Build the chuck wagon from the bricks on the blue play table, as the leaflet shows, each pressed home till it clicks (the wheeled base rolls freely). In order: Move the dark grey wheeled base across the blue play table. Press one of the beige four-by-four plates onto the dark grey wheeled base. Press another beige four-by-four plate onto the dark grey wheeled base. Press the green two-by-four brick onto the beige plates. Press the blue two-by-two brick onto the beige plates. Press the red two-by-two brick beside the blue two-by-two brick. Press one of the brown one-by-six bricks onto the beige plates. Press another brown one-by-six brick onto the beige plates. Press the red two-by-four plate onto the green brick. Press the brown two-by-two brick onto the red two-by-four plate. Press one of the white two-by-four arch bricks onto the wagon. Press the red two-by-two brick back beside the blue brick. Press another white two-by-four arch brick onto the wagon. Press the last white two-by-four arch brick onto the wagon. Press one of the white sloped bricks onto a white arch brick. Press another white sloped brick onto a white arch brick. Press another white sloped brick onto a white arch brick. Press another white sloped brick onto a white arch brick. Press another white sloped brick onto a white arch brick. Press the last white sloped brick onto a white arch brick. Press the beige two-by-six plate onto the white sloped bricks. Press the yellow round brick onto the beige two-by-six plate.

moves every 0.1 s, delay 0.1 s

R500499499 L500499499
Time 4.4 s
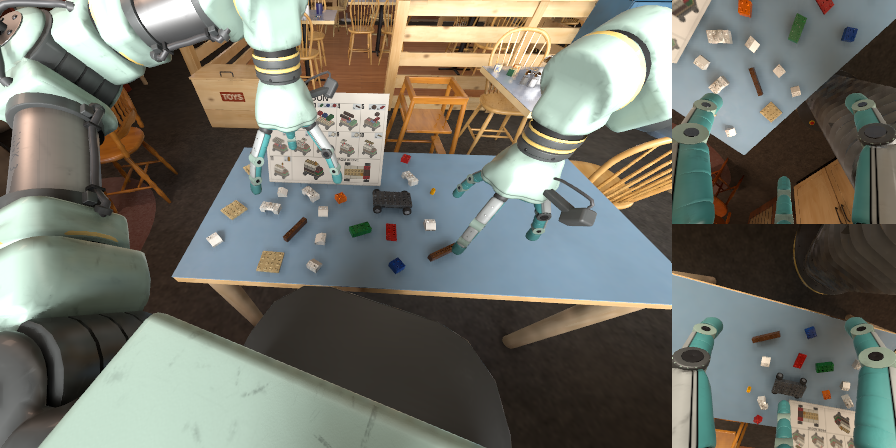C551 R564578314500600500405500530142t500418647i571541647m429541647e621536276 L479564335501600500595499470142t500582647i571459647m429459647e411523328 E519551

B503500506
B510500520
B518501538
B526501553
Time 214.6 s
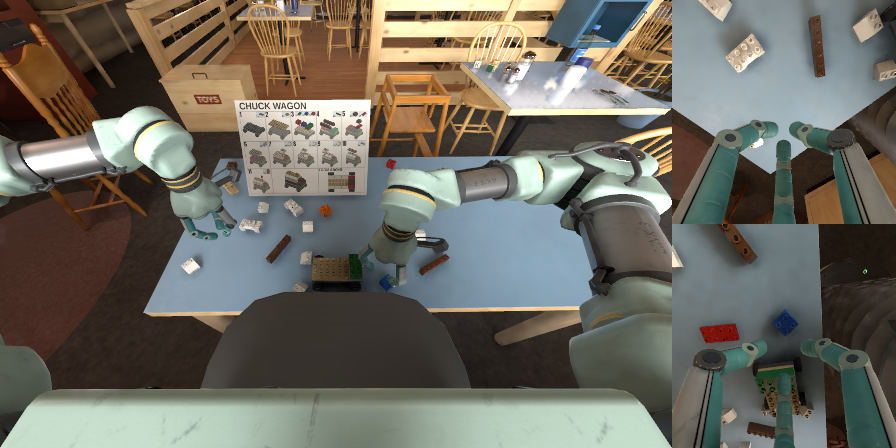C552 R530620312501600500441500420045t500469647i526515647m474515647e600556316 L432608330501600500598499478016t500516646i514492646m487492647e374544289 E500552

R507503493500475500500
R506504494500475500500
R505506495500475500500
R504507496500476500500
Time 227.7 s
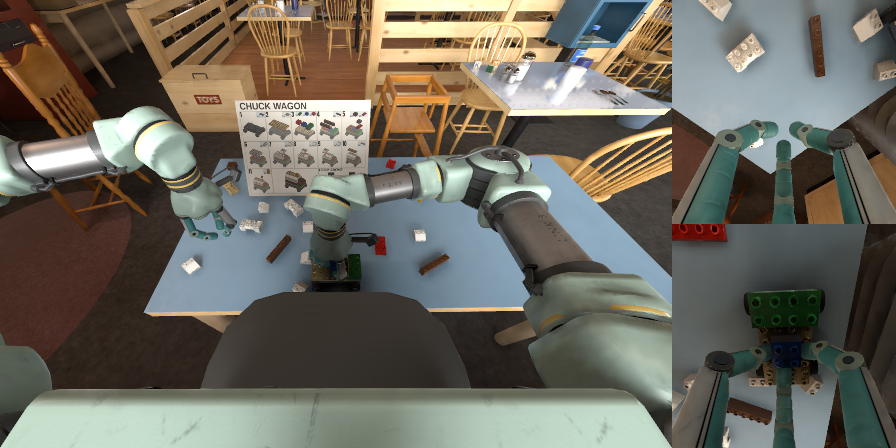C552 R499629319500600500448500414023t500479646i522515646m490506641e568564326 L432608330501600500598499478016t500516646i514492646m487492647e375545289 E500552

hold
hold
hold
R502505498
R502503498
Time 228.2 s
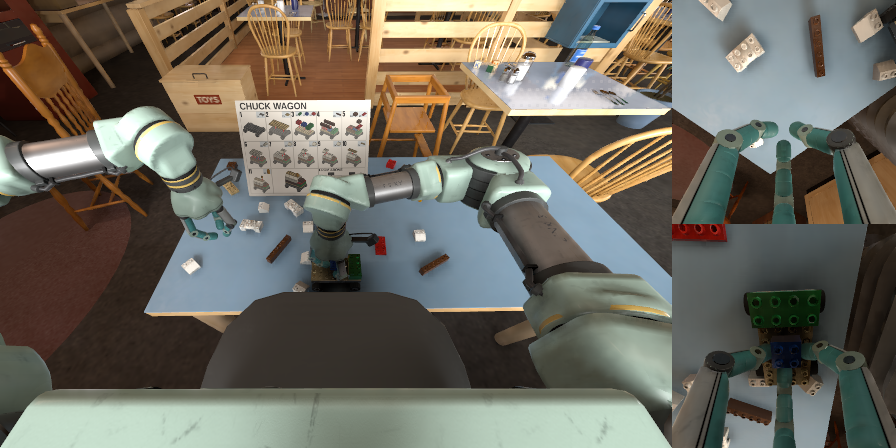C552 R499629319500600500448500414023t500479646i522515646m490506642e568564326 L432608330501600500598499478016t500516646i514492646m487492647e375545289 E500552

R502501498
R502500498
Ri490485495m502500499
R501500498
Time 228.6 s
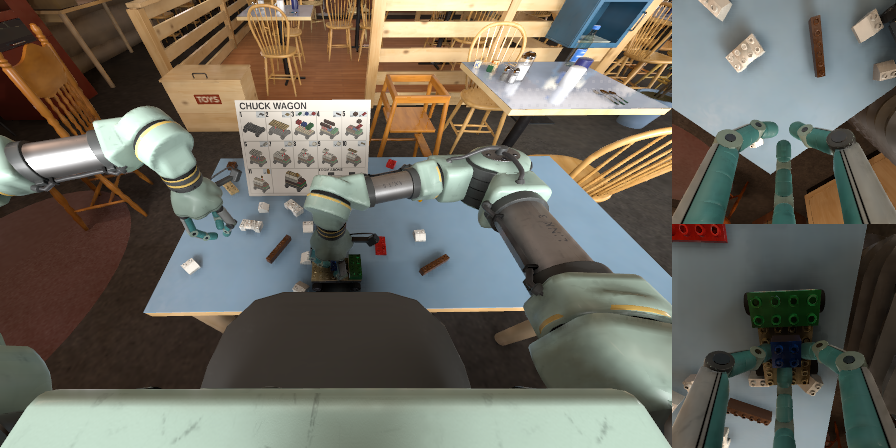C552 R499629318501600500448500414023t500479646i522514646m490506642e568564326 L432608330501600500598499478016t500516646i514492646m487492647e375545289 E500552

hold
hold
R501499499
hold
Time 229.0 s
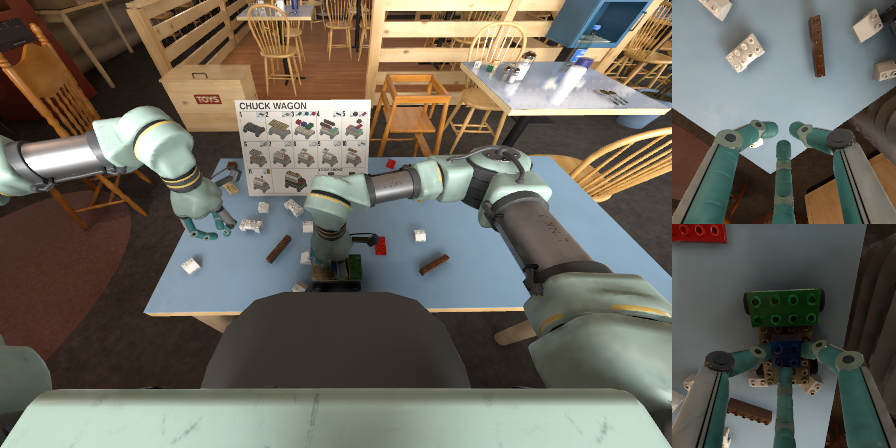C552 R499628318501600500448500414024t500478646i522514646m491507642e568564326 L432608330501600500598499478016t500516646i514492646m487492647e375544289 E500552

hold
hold
R501499499
hold
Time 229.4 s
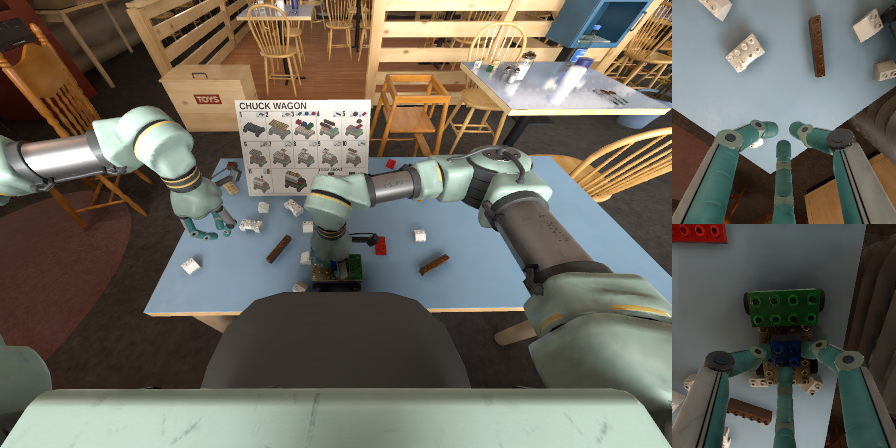C552 R499628318501600500448500414024t500478646i522514647m491507642e569563326 L432608330501600500598499478016t500516646i514492646m487492647e375544289 E500552

hold
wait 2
Rt500505498i494493498m500499500
Rt500501500i499500500m500499500
Rt500499500i501501500m499501500
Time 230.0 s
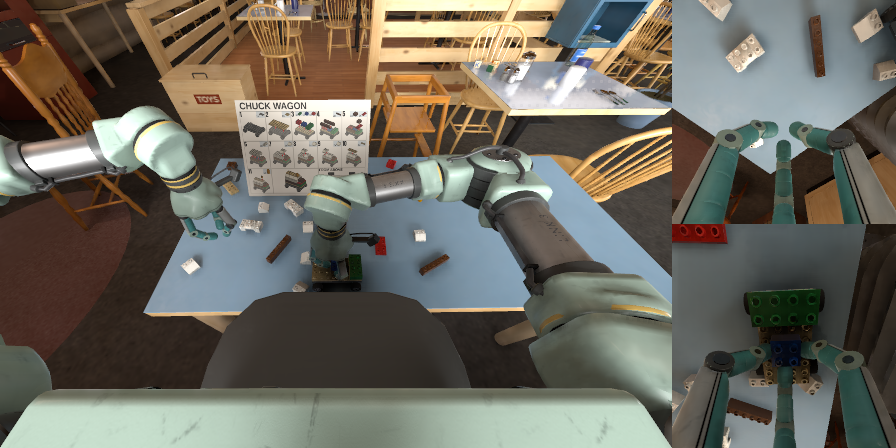C552 R499628318500600500448500414024t500478646i523514647m491507642e569563326 L432608330501600500598499478016t500516646i514492646m487492647e375544289 E500552

Rt500497500i502501500m498502500
Rt500496499i503501499m496503500
Rt500493500i506502500m490505502
Ri506502500m488506504
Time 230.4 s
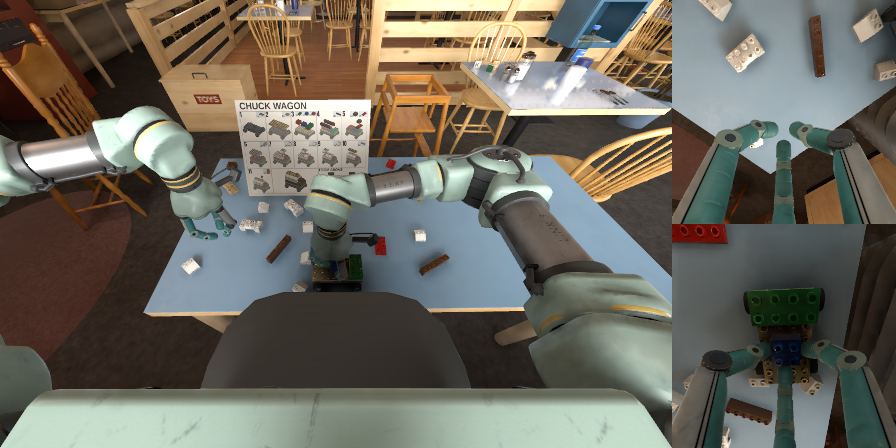C552 R499628318501600500448500414029t500475646i524515647m489508642e569563326 L432608330501600500598499478016t500516646i514492646m487492647e375544289 E500552

Ri503501500m489505504
Ri502501500m492503503
Rm495502501
Ri499500500
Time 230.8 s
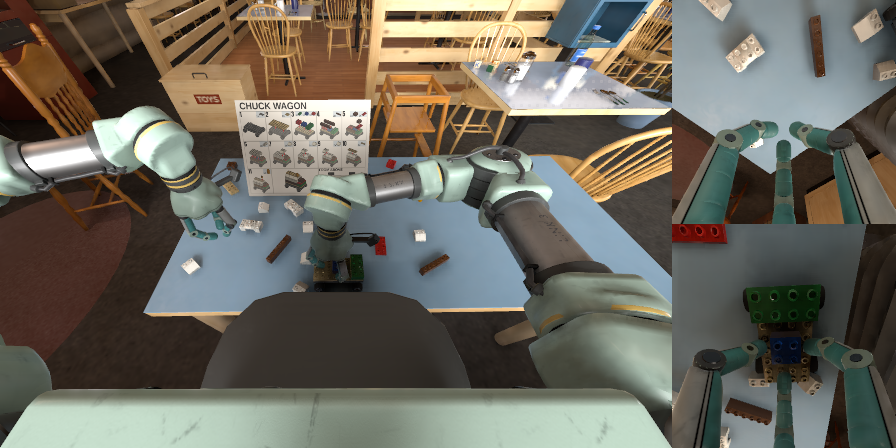C552 R499628318500600500448500414045t500469647i529517647m476514646e569563326 L432608330501600500598499478016t500516646i514492646m487492647e375544289 E500552

Ri499500500
hold
hold
R501495499
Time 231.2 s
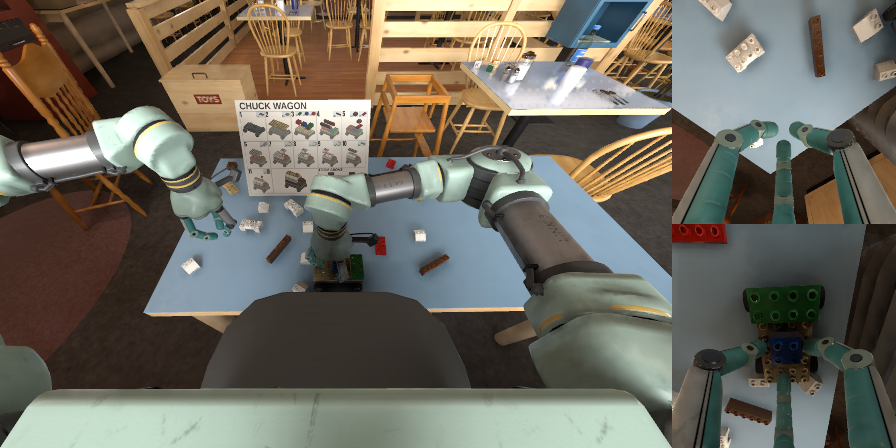C552 R499628318500600500448500414047t500469647i529517647m474515646e569563326 L432608330501600500598499478016t500516646i514492646m487492647e375544289 E500552

R500492499
R500488499i499499500
R500487499i498499500
R500486499
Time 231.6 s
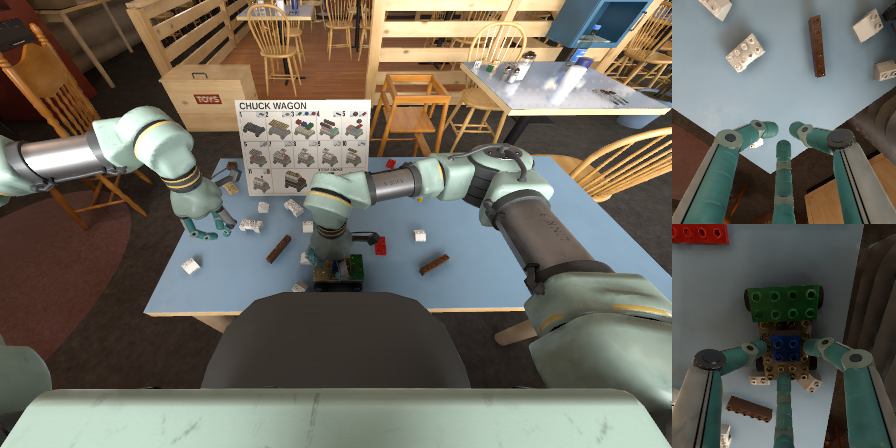C552 R499627318500600500448500414047t500469647i528517646m474515646e569562326 L432608330501600500598499478016t500516646i514492646m487492647e375544289 E500552

R501486499i499499500
R501489499
hold
hold
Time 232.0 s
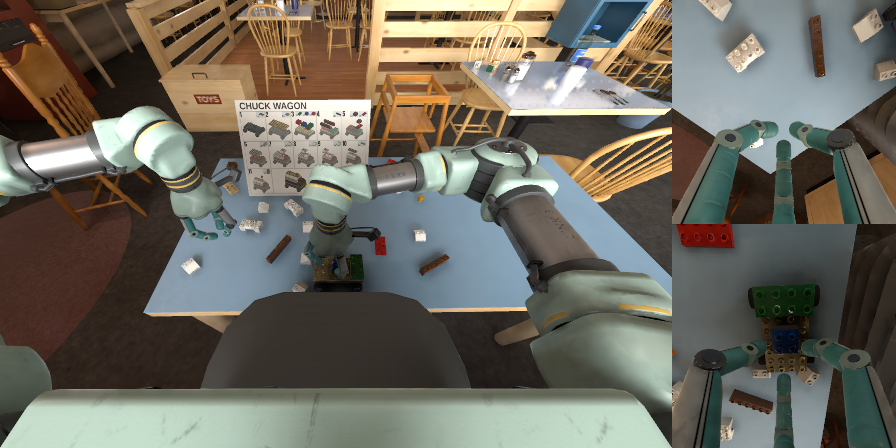C552 R499623318500600500448500414046t500469647i527516646m474515646e569560326 L432608330501600500598499478016t500516646i514492646m487492647e375544289 E500552

hold
hold
R503499498t500509500i493496500m506497501
R504499497t500512500i490494500m509495500
R506499497t500512500i490494500m510494500
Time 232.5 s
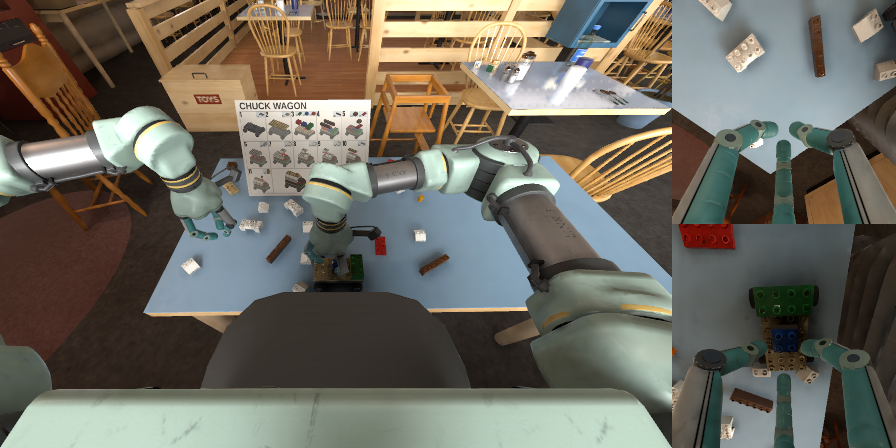C552 R499622318500600500448500414042t500471647i525515647m474515646e569559326 L432608330501600500598499478016t500516646i514492646m487492647e375544289 E500552

R506499497t500508500i489494500m511494500
Rt500505500i495497500m504498500
R503499498t500504500i495497500m505497500
Rt500504498i496498498m504498498
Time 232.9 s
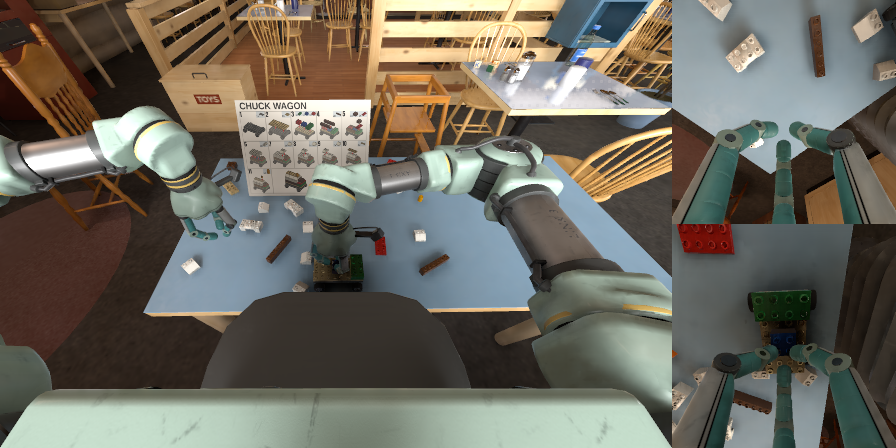C552 R500622318500600500448500414016t500484647i514508647m486508647e570559326 L432608330501600500598499478016t500516646i514492646m487492647e375544289 E500552

Rt500508496i491495495m510494495
Rt500502499i498499499m502499499
Rt500503499i495497498m504497498
Rt500505498i493496496m507496496
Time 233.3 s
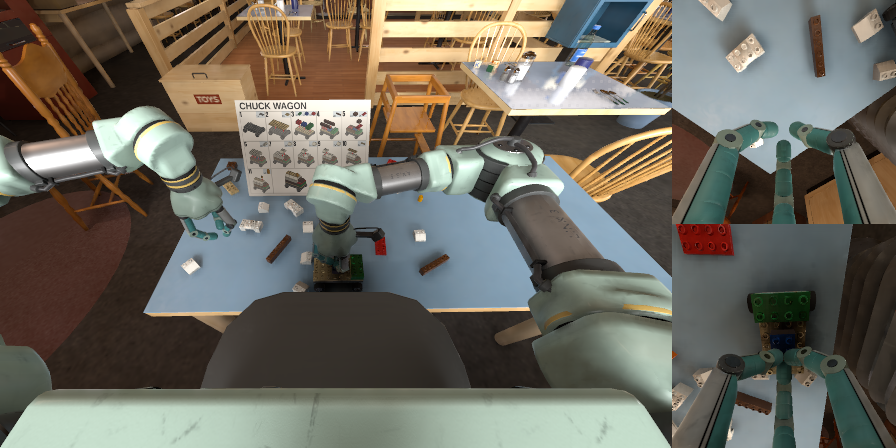C552 R501622317500600500448500414002t500491644i507504644m492505644e570559326 L432608330501600500598499478016t500516646i514492646m487492647e375544289 E500552

R501502499m507496496
R501505499t500496502i505503503m496503503
R501507499
R501508499t500496502
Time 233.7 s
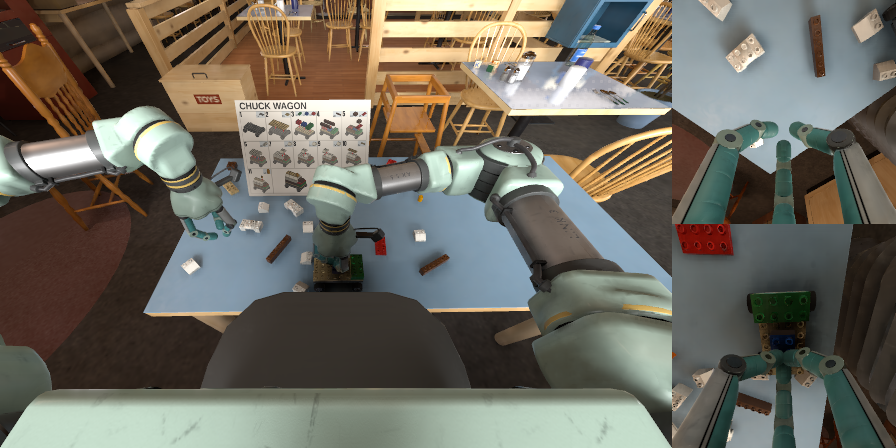C552 R501623317500600500448500414001t500491644i507504644m493504644e570560326 L432608330501600500598499478016t500516646i514492646m487492647e374544289 E500552

R501509499
R501509499t500497502i504502502
Rt500496502i504502502
Rt500495503i505502503
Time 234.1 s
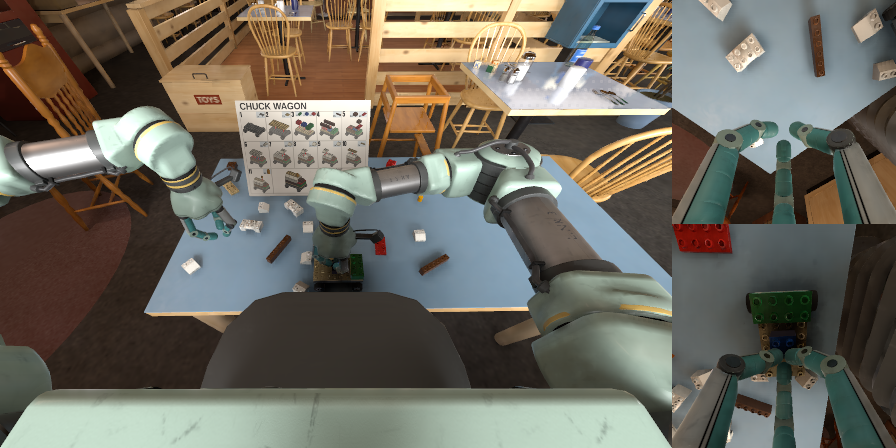C552 R500624318500600500448500414006t500490645i508505645m489506646e570561326 L432608330501600500598499478016t500516646i514492646m487492647e374545289 E500552

Rt500494503i505502503
R502509499t500493504i506502504
Ri506503504
Rt500492504i507503504
R502508499t500491504
Rt500491505i508503505
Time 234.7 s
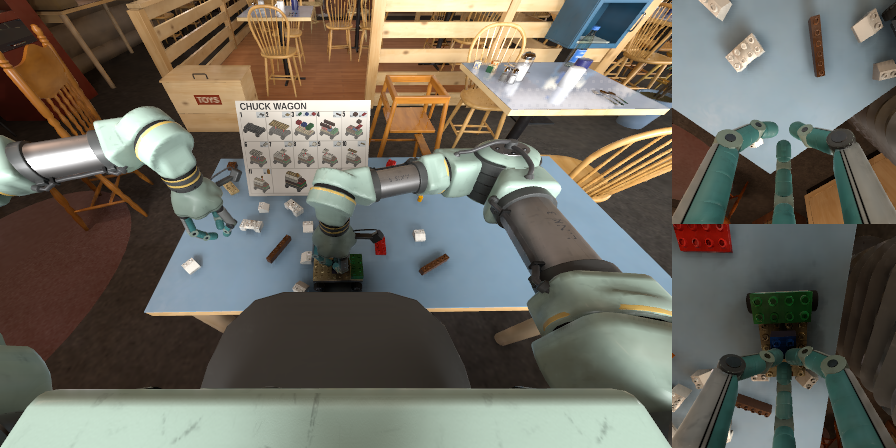C552 R500624318500600500448500414006t500490645i509506645m489506646e570561326 L432608330501600500598499478016t500516646i514492646m487492647e375545290 E500552

Rt500490505i509504505
Rt500489505
Rt500489505i510504505
Rt500488505i511504505
Rt500487506i511505506
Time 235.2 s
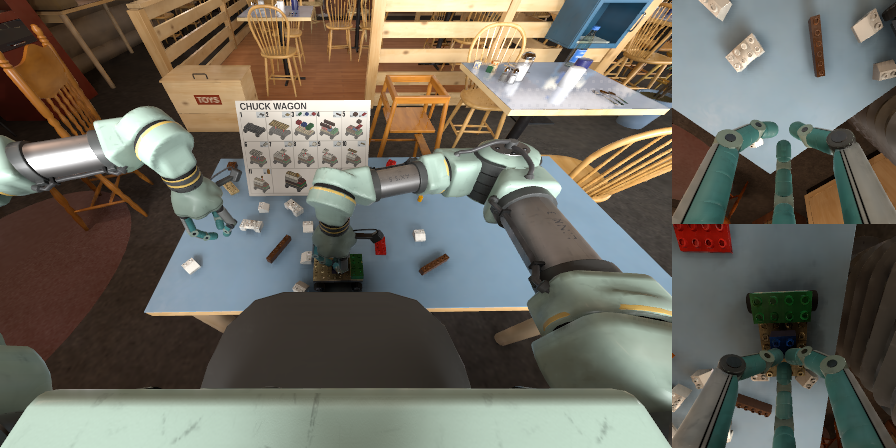C552 R500624318500600500448500414006t500490645i509505645m489506646e570561326 L432608330501600500598499478016t500516646i514492646m487492647e375545290 E500552

Ri512505506
R501499500500500500500t500486506
Rt500486506i513506506
R502499500t500486505i512507505
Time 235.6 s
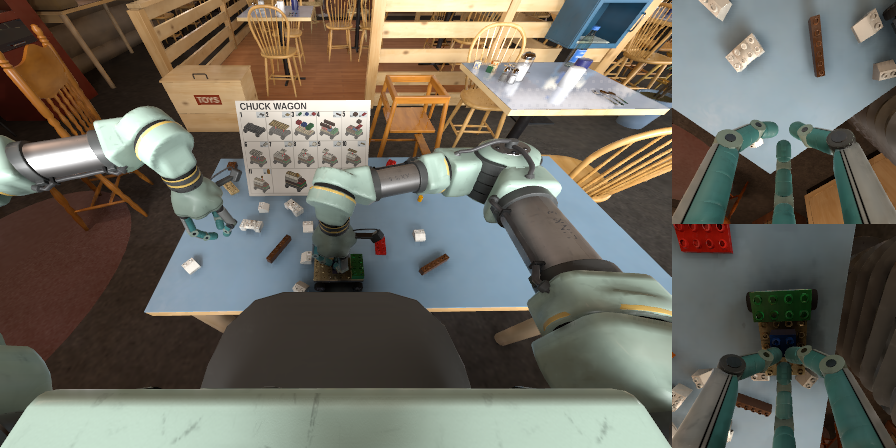C552 R500624318500600500448501414012t500483649i511505647m489506646e570561326 L432608330501600500598499478016t500516646i514492646m487492647e375545290 E500552

R502496499499500500500t500505497
R502492498t500510496
R502488497
R501485498t500504498i497499498
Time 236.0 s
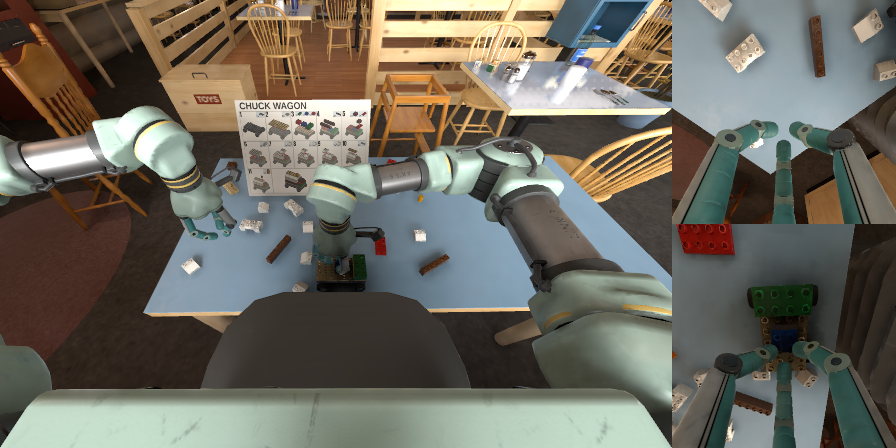C552 R501622318500600499448500414018t500484648i520510651m489506646e570560326 L432608330501600500598499478016t500516646i514492646m487492647e375544289 E500552

R501488498t500502499i492496496
R501492499i492496496
Ri495498498
hold
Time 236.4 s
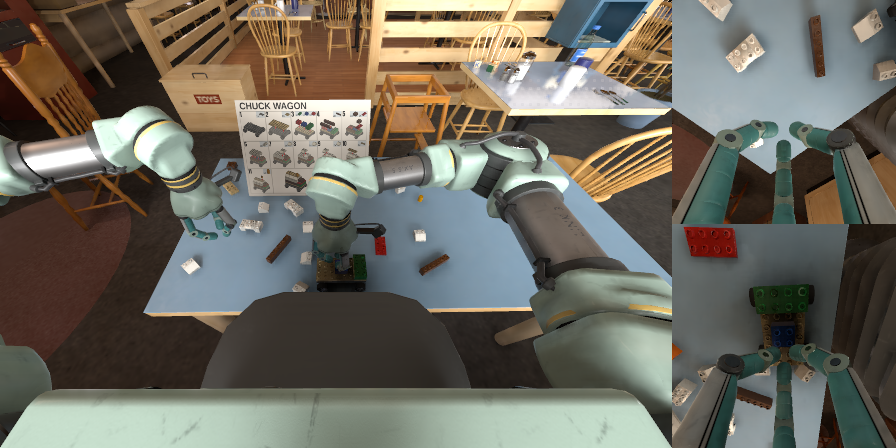C552 R501619318500600500448500414011t500487647i513507647m489506646e570557326 L432608330501600500598499478016t500516646i514492646m487492647e374544289 E500552

hold
hold
R506497501500497500500t500491500i507504500m492504500
R511495504500493500500t500483500i514508500m485509500
R519492509500488500500t500483500i514508500m485509500
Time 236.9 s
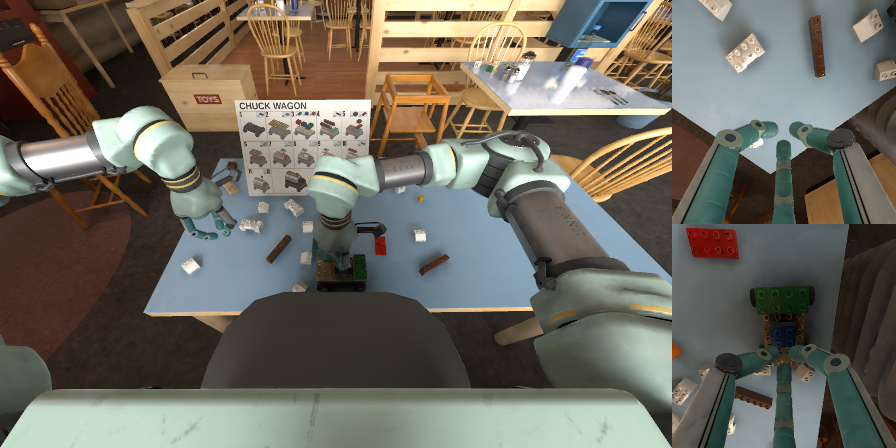C552 R501619318500600499449500414019t500482647i515509647m486508646e571557326 L432608330501600500598499478016t500516646i514492646m487492647e374544289 E500552

R525491513500484500500t500490500m490506500
R531490518500481500500
R535491521500478500500
R537493525500477501500
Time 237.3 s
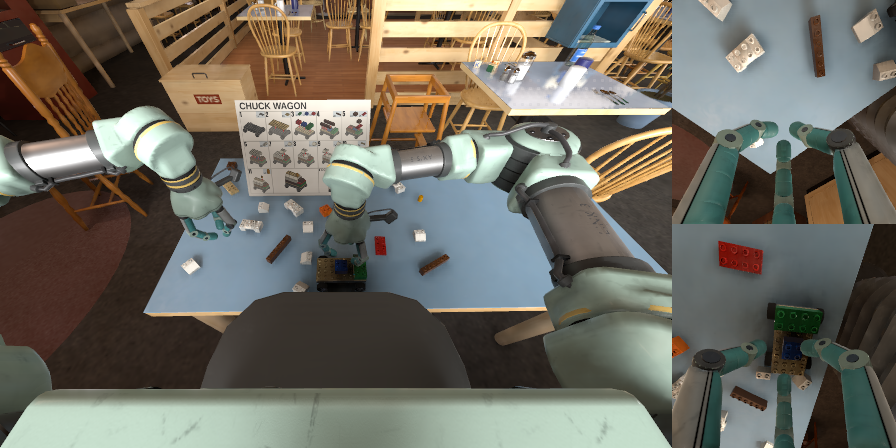C552 R509616322501600499465500406046t500469647i527515647m473516646e578553325 L432608330501600500598499478016t500516646i514492646m487492647e375544289 E500552

R537495527501476501500
R537497527501476500500
R537497527501475500500
R537498527500475500500
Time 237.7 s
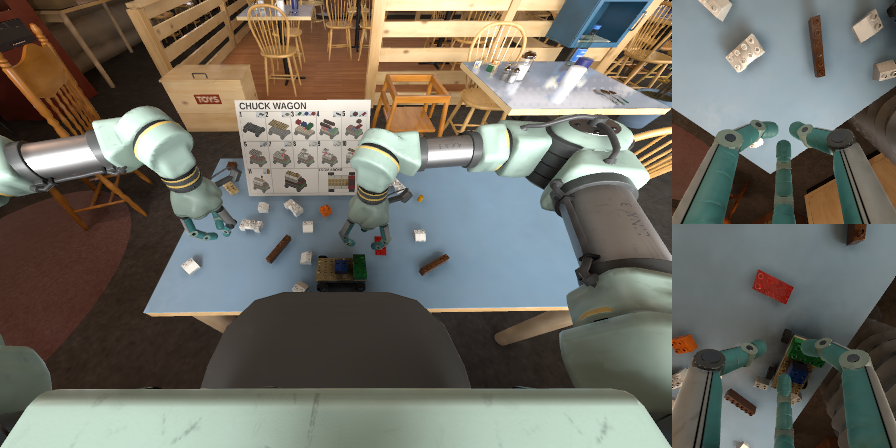C552 R520615331500600500490500401046t500469647i527515647m473516646e588549321 L432608330501600500598499478016t500516646i514492646m487492647e374544289 E500552

R538498528500475500500
R538498528500476500500
R538498528500476500500
R537498528501476500500
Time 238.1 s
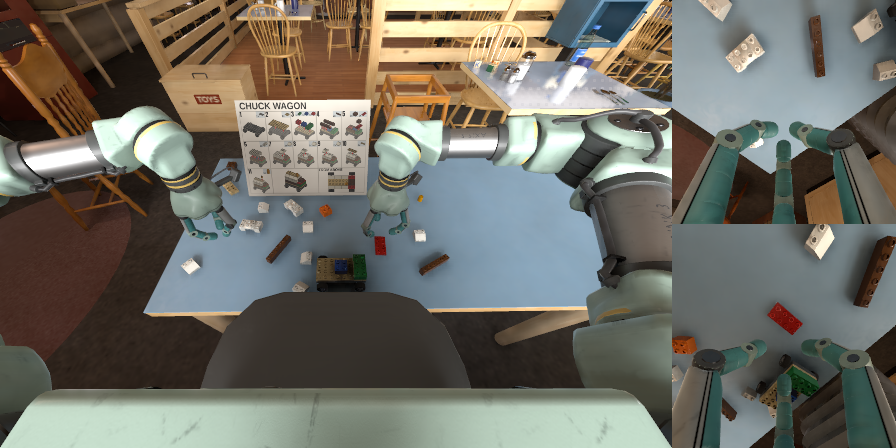C552 R532615340500600500517500401047t500469647i527515647m473516646e596545318 L432608330501600500598499478016t500516646i514492646m487492647e374544289 E500552

R537498529501475500500
R537499529501475500500
R537499529500475500500
R537499528500475500500
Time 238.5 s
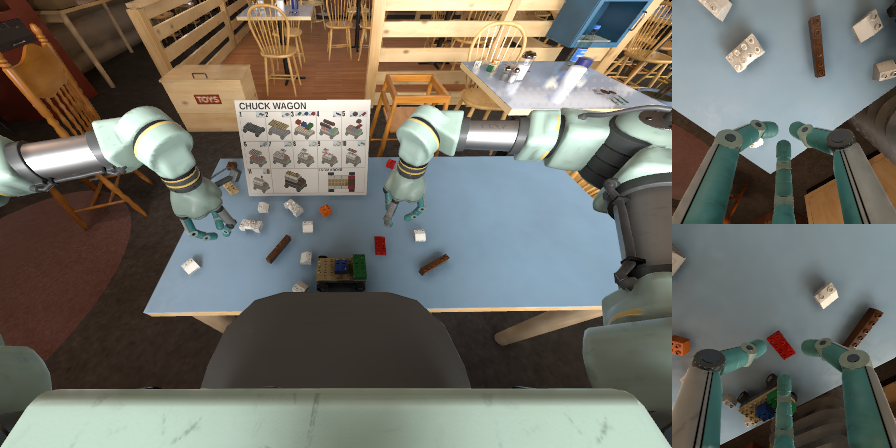C552 R543615350500600500542500409047t500469647i527515647m473516646e602543314 L432608330501600500598499478016t500516646i514492646m487492647e374544289 E500552

R537499528500475500500
R536499528501475500500
R536499529501476500500
R536500528501476500500
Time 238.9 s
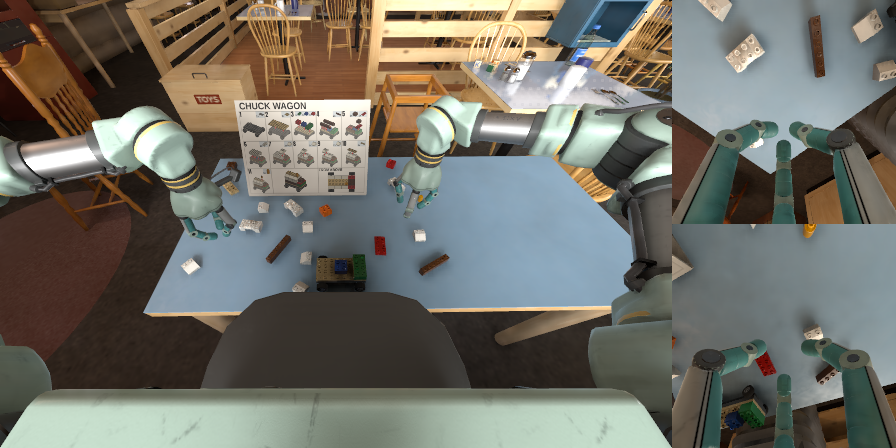C552 R553613357500600500564500423047t500469647i527515647m473516646e603540310 L430606330501600500597499477016t500516646i514492646m487492647e372543290 E500552

R536500527501476500500
R535500525500477500500
R532499522500478500500
R526498519500482500500
